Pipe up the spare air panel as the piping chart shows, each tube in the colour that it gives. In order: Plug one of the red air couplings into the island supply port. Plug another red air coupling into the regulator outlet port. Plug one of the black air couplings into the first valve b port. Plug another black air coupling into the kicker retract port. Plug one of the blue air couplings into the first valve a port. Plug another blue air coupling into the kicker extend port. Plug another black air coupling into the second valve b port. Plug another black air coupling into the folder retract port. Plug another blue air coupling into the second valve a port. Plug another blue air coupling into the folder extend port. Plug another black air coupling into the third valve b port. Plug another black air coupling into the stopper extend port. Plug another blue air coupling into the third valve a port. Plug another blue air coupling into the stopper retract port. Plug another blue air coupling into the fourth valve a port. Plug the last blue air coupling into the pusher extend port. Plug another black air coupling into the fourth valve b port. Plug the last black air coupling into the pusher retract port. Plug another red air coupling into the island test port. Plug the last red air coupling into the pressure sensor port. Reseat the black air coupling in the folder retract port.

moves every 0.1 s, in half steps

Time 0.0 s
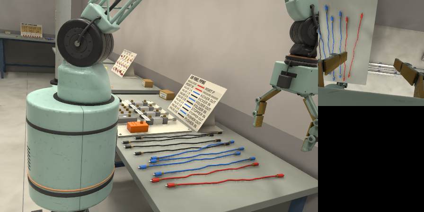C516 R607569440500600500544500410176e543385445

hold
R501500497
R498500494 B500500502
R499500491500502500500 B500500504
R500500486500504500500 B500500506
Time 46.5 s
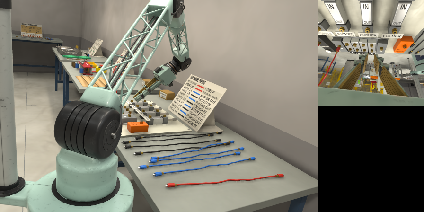C516 R482593600432569474535498406025e504468534

R540500383498484497500
R540498383501484497500
R542498382501484497500
R542500382499486496500
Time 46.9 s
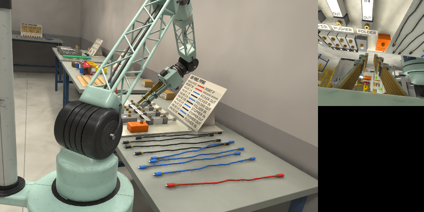C516 R491593574435570470542501409025e508457521

R539508384498486497500
R533516383498486497500
R525536395498488497500
R511554414496490498500
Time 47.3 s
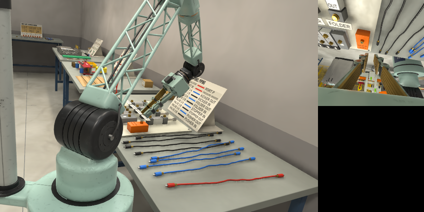C516 R497599550437570468547502412025e513449510

R499568443495490496500
R487570470497490495500
R483564485499492496500
R487552492
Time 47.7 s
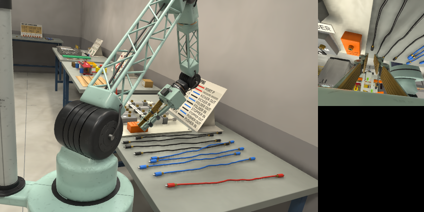C516 R495612544439570464551501414025e515455515

R491532494
R496514498
hold
hold
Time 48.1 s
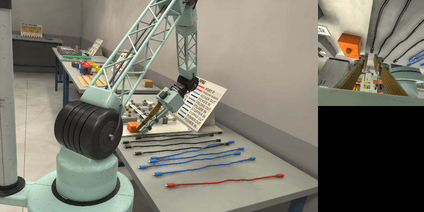C516 R494616543440571464552500414025e515457518

hold
R499502498
R498506497
R496510498
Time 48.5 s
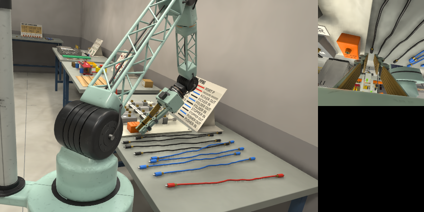C516 R493617543440571464552500414025e515456517

R496510498502502499500
R496510498
R498510497
R498512497
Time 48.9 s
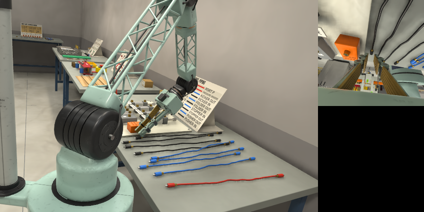C516 R493619542440572465551500414025e515457518

R498510497
R497510499
R497510499
R496510498
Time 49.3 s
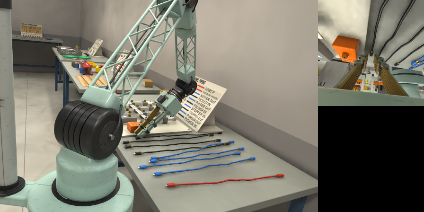C516 R492622542440572465551500414025e515458519

R496510498
R497510499
hold
hold
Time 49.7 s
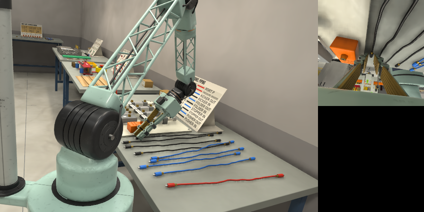C516 R491623541440572465551500414025e516459520

R500500500500500500475
hold
hold
hold
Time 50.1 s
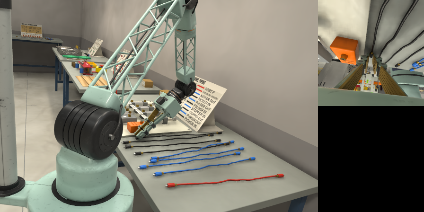C516 R491623541440572465551500414014e516460520

hold
hold
R500478500
R500454500499500498500
R497428502500498488500
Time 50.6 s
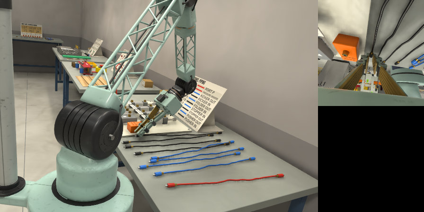C516 R491618541440572465551500414014e514456517

R487416509500498481500
R467414519500504471500
R453424531500510464500
R445432536501518458500
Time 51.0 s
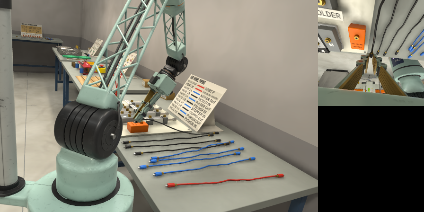C516 R485600546456584467546490412014e495438504

R443442540504528459500
R442450543510534460500
R448460544515536461500
R451470546517534465500
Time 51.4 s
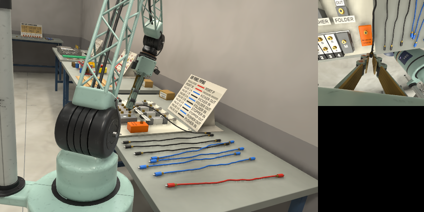C516 R473589555479596480520484403014e475426489

R459476546519532466500
R462482549520530468500
R465486552522526469500
R465490559524520470500
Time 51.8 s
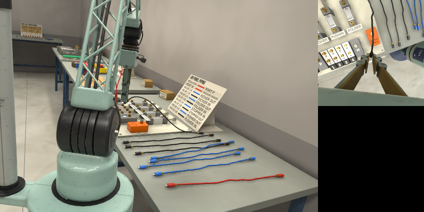C516 R464585566501600495494495400014e461421482

R465494566522514469500
R466498575523506466500
R466504587520494461500
R467508599516482456500
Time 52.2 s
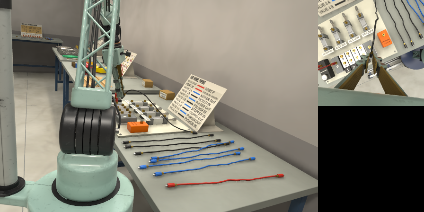C516 R456584582526596509491512401014e448424487

R467514610510470453500
R470518615506462451500
R480526619501458451500
R491534614499458455500
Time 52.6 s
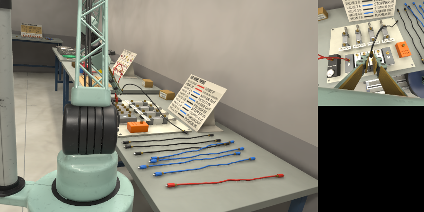C516 R450588607552583520520511403014e431438506

R504540600497464463500
R510544584499470472500
R511550560500478481500
R509552535501486487500
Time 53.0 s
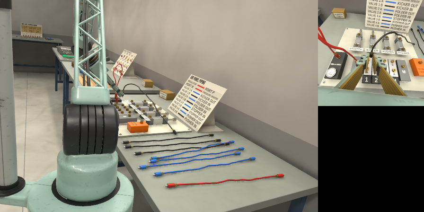C516 R450596624562573528540501408014e424453521

R507546514501492494500
R507534503
R506518498500498500500
hold
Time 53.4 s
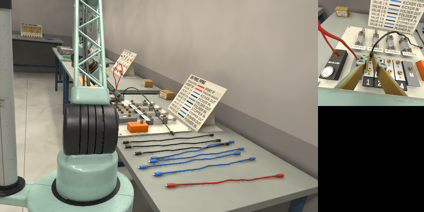C516 R451604627564570532544501410014e422457526

hold
hold
hold
hold
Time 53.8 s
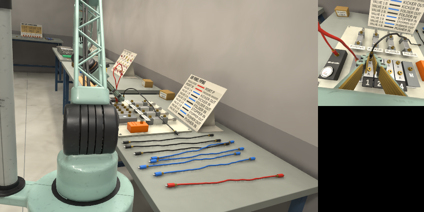C516 R451604627564570532544500410014e422457526

hold
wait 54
R500502500
R500506500501500497500
R500510500501500494500
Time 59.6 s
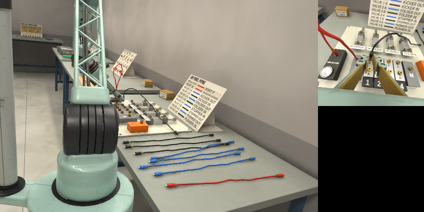C516 R451605627564570532544500410014e422458526

R500512500503500493500
R500512500
R500510500
R500510500
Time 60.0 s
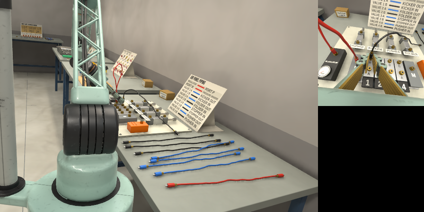C516 R451607627566567533544500410014e420460528

R500512500
R499514498498500501500
R500516500
R500518500
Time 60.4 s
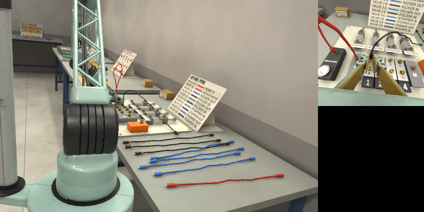C516 R451609627567567533544500410014e420461529

R502518499
R502518499
hold
hold
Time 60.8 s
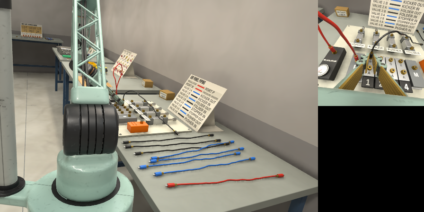C516 R451610627567567533544500410014e419462529

hold
R500502500
R500498500
R500496500
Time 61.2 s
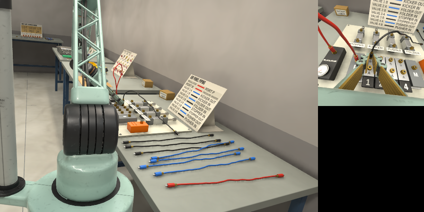C516 R451610627566568532544500410014e420462529

hold
hold
hold
R499498498500500500511
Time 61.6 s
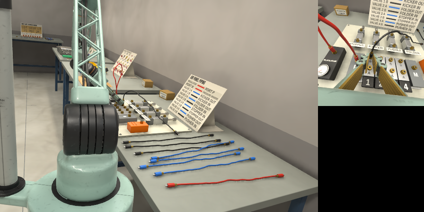C516 R451610627566568532544500410014e420461529

hold
hold
hold
hold
hold
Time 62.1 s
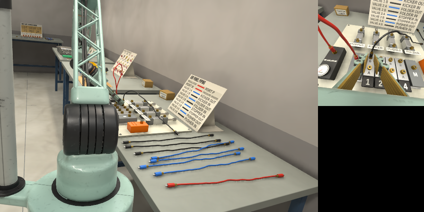C516 R451610627566568532544500410025e420461529

R493492497
R482476490
R472458480
R469444468500504500500
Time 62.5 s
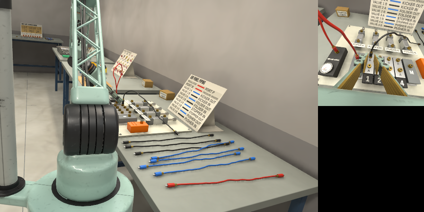C516 R448605625566568533544500410025e419458525

R498442453501512502505
R549454439499522503500
R590472434500530507500
R606484435501536509500
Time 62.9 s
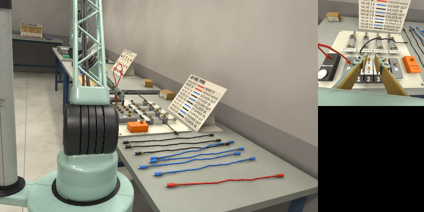C516 R455595613567570525532503405030e424448517

R610490438502540511500
R612494441503542512500
R615494441504544514500
R613494443506544513500
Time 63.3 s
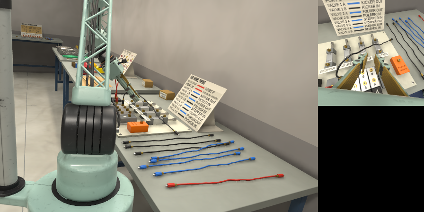C516 R476593601566575511507508401030e440442513

R614496440508544512500
R614494440508544512500
R615494441508544512500
R612496441509542511500
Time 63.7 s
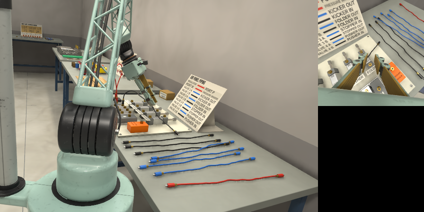C516 R504592586557582494469515406030e458438509

R612502441508538509500
R612514441508536509500
R600532449507532507500
R582550458506528506500
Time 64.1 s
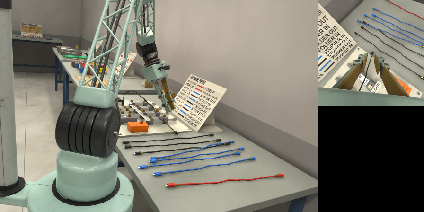C516 R528595574547587486444517419030e475436506

R556566473504520507500
R531572485503514505500
R514564493502508503500
R508552497
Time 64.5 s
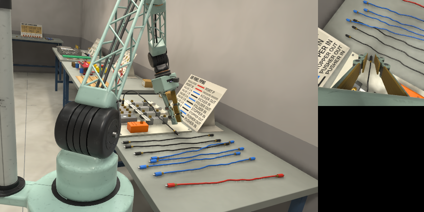C516 R537608569541589482434516427030e485442512

R506532498
R501514497
hold
hold
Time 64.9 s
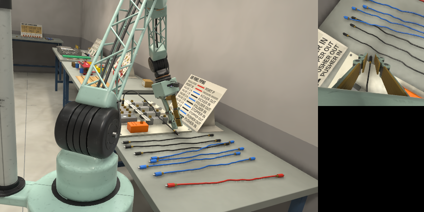C516 R538614569541589482434516427030e486444515

hold
R501502502
R501506502
R501510502
